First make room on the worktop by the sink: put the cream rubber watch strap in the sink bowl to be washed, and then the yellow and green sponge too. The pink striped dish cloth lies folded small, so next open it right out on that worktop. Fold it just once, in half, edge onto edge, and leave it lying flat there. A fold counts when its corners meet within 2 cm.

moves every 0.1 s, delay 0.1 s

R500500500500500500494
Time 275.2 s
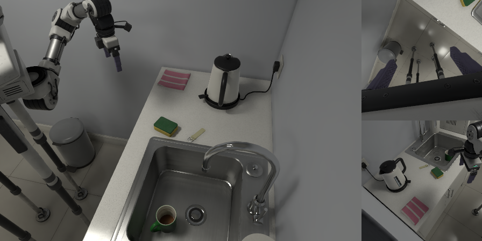C548 R432651464500600499553499415110e371633517

R509504496
R522511490500498500485
R537518483500497500500
R546522479500497500492
R549523477500497499500
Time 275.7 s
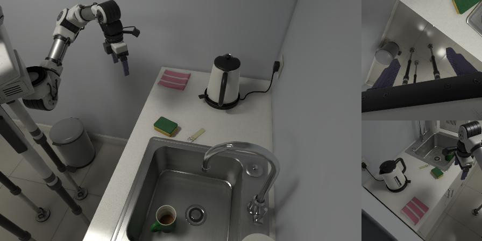C548 R444657458499600499556500417087e382632514

R550524477500497499492
R551524477500496499500e541499480
R552524477500496499492
R551524477500496499500
R551524477500497499491
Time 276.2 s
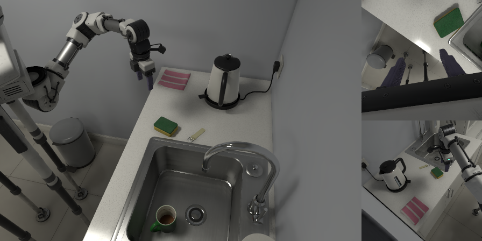C548 R469669447499600499561500421071e403632503

R551524477500497499500
R552524476500497499492e540510469
R552524476500497499500e538510466
R551523477500497499493
R551525477500496498500
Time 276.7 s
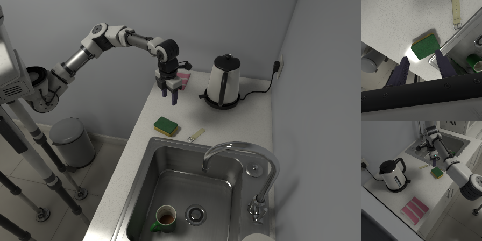C548 R495681435499600499565500424047e423638487

R550527477
R547532478501498499500
R543537481e527522461
R536542485500499499500e522523468
R527544489e516524478
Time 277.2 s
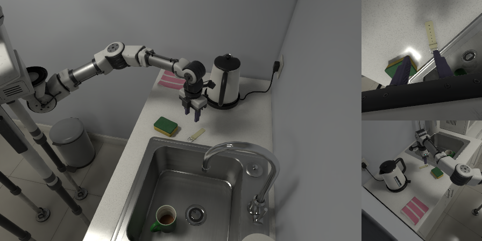C548 R516698425499600500568501426047e438649468

R517542493e510524489
R508536497e505518498
R502524499
R500511500
hold
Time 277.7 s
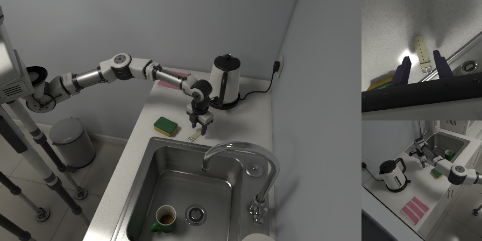C548 R521712423500600500568500427047e441657466

hold
R500506499
R499512498
R499515498
R500513498
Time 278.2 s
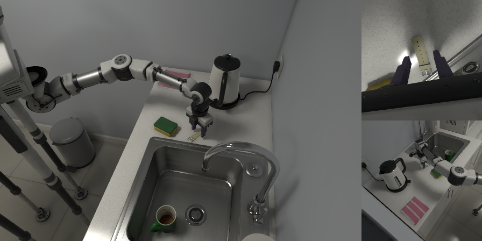C548 R520716422500600500568500427047e441659466

R500508499
hold
hold
R500502500500500500463
hold
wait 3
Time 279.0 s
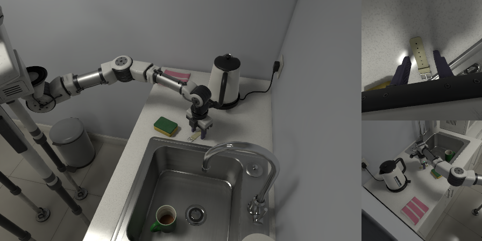C548 R521718422500600500568500427045e442660466

hold
R500502499
hold
R500499499
R500487499
R500472499e499485496
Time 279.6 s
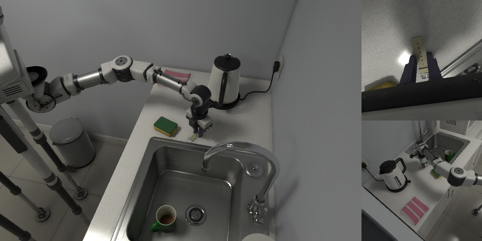C548 R520717422500600500568500427021e441659466

R500464500e499481494
R500468500e499484494
R500481500e500491496
hold
hold
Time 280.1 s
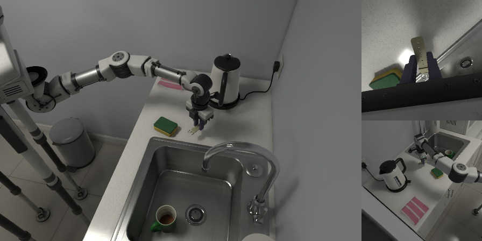C548 R520704422500600500568500427021e441653464

hold
R498499486500502500500
R494498470500503500500
R491496454500505500500
R489496449500505500500
R489496446500506500500e505496471
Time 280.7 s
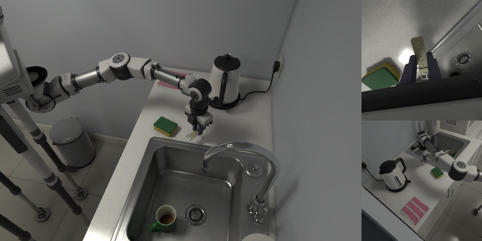C548 R518703409500600500564500423021e443653457

R489499446500506500500e505498469
R491505446500506500500e504501467
R492516449499505500500
R496529457
R500540466
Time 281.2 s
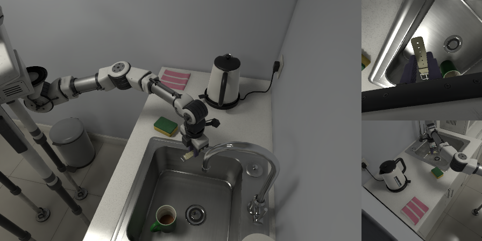C548 R513707383500600500557500418021e445655441

R503548475
R505552481e504525480
R505553485
R505553486
R504554489
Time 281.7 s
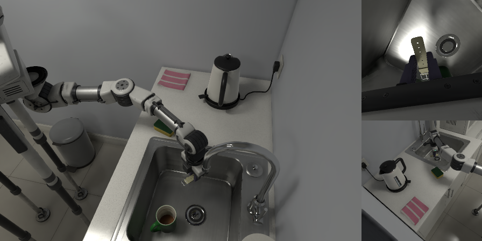C548 R514731372499600500557500418021e447669431

R504553493
R502546496e499523488
R501537499
R500528500500501499500
R500523500
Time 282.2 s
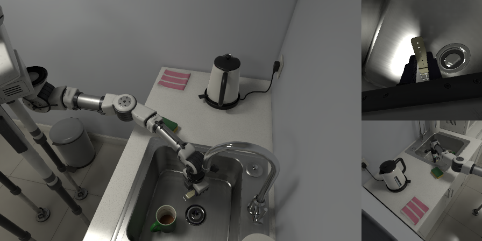C548 R515754370500600500557500418021e446681426

R501513500
hold
R500499500
hold
hold
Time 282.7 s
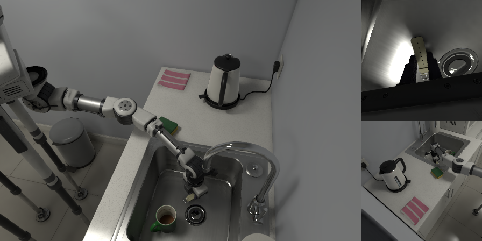C548 R516759370500600500556500417021e446683425

R500500500500500500523
hold
hold
hold
hold
hold
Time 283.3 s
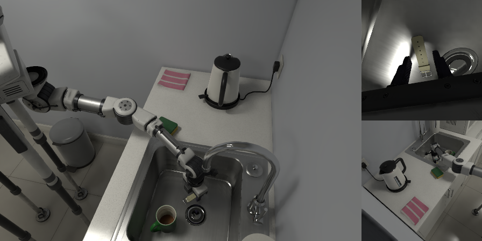C548 R516759370500600500556500417044e446683425

R500491500
R500475500
R500458501
R499448503
R498443506e502466512
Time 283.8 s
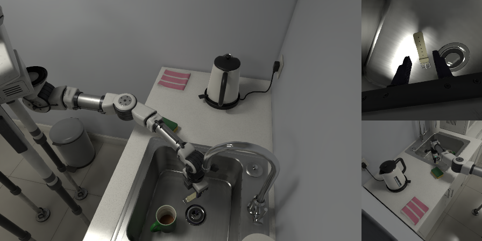C548 R515745370501600500556499417044e447676428

R496442509e501463514
R495442513
R493444515
R492445520500499501500
R489449524e495471526
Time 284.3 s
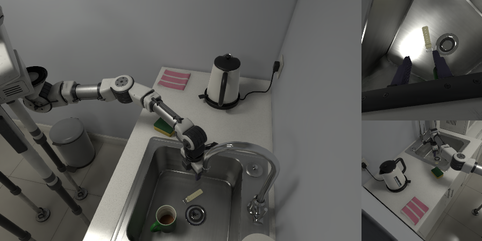C548 R513716376501600500556499417044e446660438

R488457527501503501505e493474528
R488470525501510501500e493481527
R489482522500516501511
R489489520500519501500
R489492520500520500508
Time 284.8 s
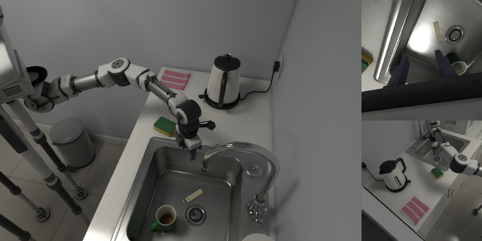C548 R507701388500600500540500409055e443651452

R489493520501520500500
R490495521501520500506
R489496521500520501500e493495522
R489497521500520501506
R488497521500520501500
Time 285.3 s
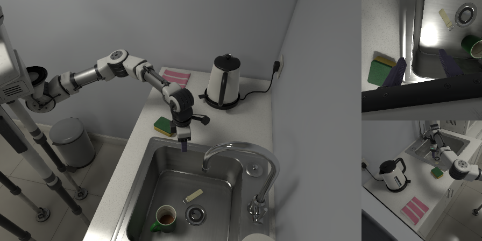C548 R502699399500600500507500400073e440649464

R489498520501520500506
R489498521501520500500
R489497521500520501507
R488497521500520501500
R488499520500520501506e490499520
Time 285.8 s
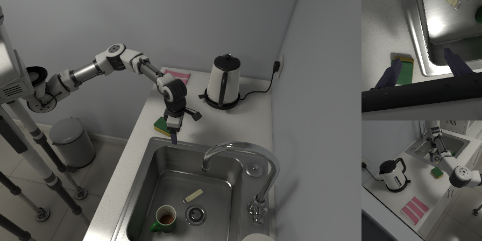C548 R496697409500600500472500404086e436650475

R489500520500520500500
R488502522500517500503
R487504525501514500500
R485509527501509501500
R484515529e483506527
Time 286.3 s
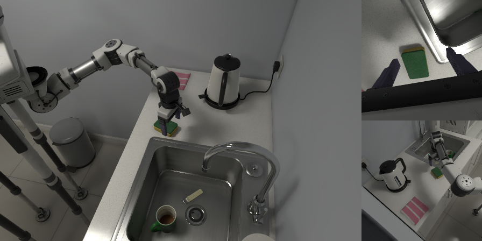C548 R490699421500600500447500415095e430652487

R485520529e482507527
R487522525500500500500e483508524
R491517517
R495509508
hold
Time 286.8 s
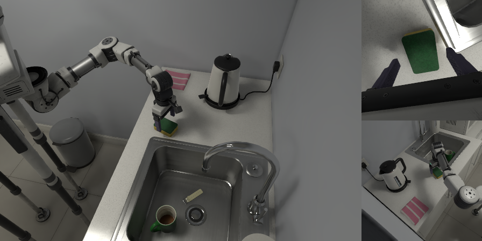C548 R485707431500600500446500416095e423655497

hold
hold
R500509500500500500496
R499518500500500500493
R499523500
R499519499
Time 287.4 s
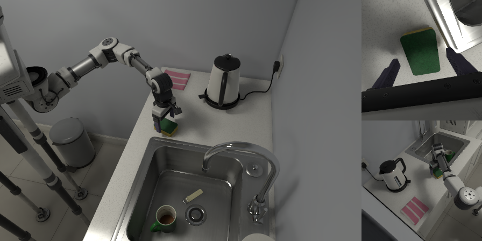C548 R484711431500600500446500416095e423658497

R499511499
hold
hold
R500500500500500500460
hold
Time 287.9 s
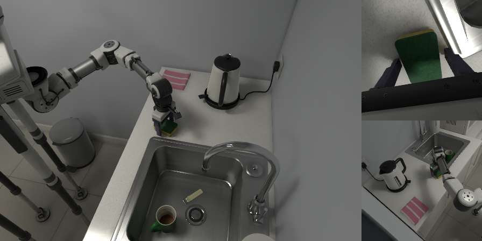C548 R484715431500600500446500416082e423660497

hold
hold
hold
hold
R500498500
R500485500
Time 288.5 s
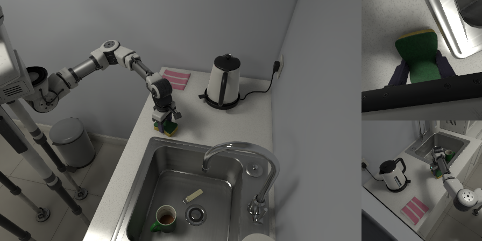C548 R484715431500600500446500416051e423660497

R500472500e498484498
R500465500e498481497
R500469500e498483497
R500482500
R500493500
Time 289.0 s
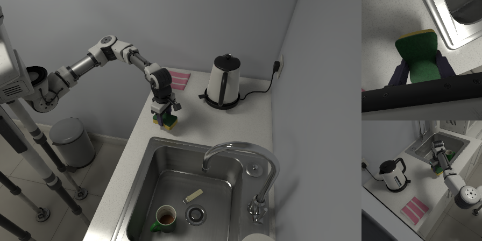C548 R484702431500600500446500416051e422653496

hold
hold
hold
R502500494500494500500
R504500487500488500500
R506500481500484500500
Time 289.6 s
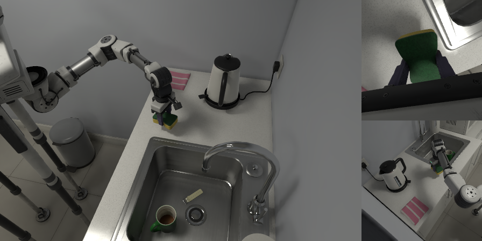C548 R485702428500600500453500412051e424652494

R507500479500481500500
R507500478499480500500e511494483
R507499478499480500500
R506499478500480499500
R506500478500480499500
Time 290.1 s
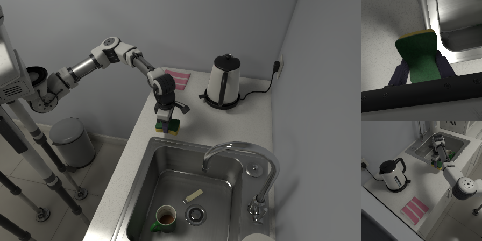C548 R488702418500600500485500401051e429650486

R507500478500480499500
R507499478499480500500e510495481
R507499478499480500500
R507499478500479500500
R507500477500479500500
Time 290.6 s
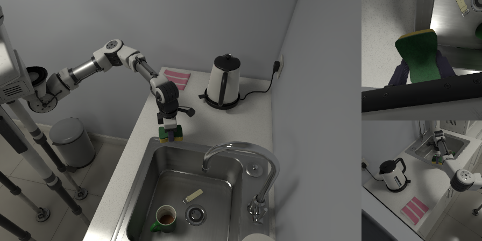C548 R491701407500600500520500402051e434648477

R507500477500480499500
R506500478499480499500e507495481
R506500478499480499500
R507501478500480500500
R507503478500480500500
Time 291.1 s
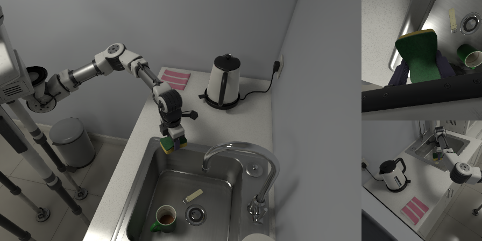C548 R494702396500600500553500415051e438647466

R506505479500480500500
R506508479499481499500
R506516477499484499500
R507526475500488500500e508510477
R506540477500493500500e509517479
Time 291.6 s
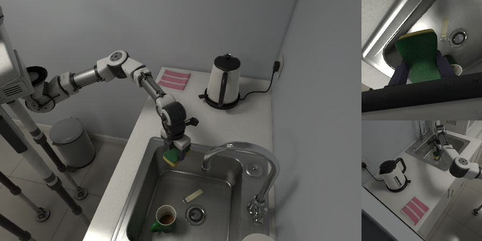C548 R497708384500600500575500434051e442650456

R504551482e508523486
R501558489e508529492
R501559493e506530495
R500559495e505529495
R500558496e504528494
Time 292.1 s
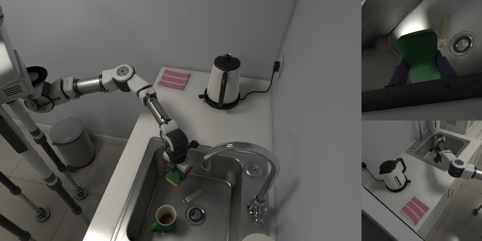C548 R498736378500600500577500436051e446664450

R500552498
R500544499
R500533500
R500525500
R500514500
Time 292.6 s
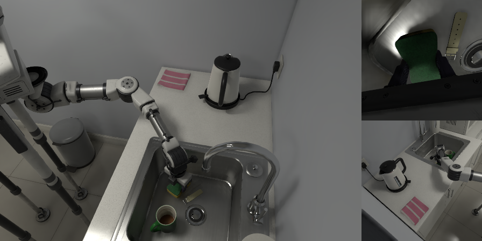C548 R498756378500600500577500436051e447675448

hold
R500500500
hold
hold
R500500500500500500527
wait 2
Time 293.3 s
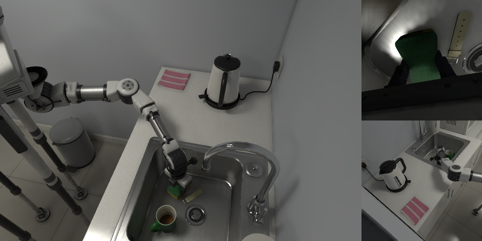C548 R498758378500600500577500436051e447676448

hold
hold
hold
R500491500
R500475500
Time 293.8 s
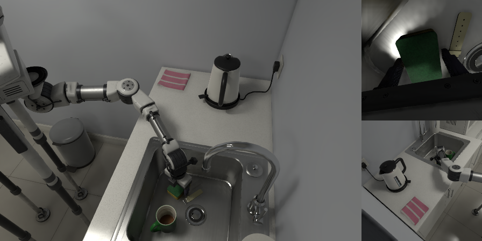C548 R498757378500600500577500436078e447675448

R500458500e499475504
R500447501e498469505
R500442502e497466504
R500441504e496469505
R500441506e495470505
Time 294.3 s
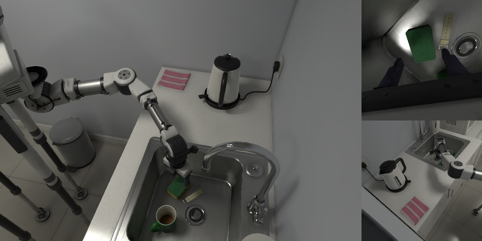C548 R498732378501600500577499436078e445661451

R500442508e495472504
R500444513e493473508
R499448522e491475515
R498458532500496501500e489478523
R498471538500490501500e488483527
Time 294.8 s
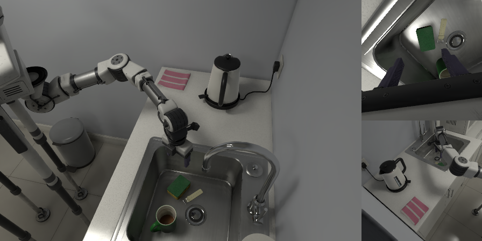C548 R498705387500600500578500437078e441648458

R498485540500484500500e488488529
R498494541500481500500e487491530
R498497541500480500500
R498499541500480501500
R498500540500480501500
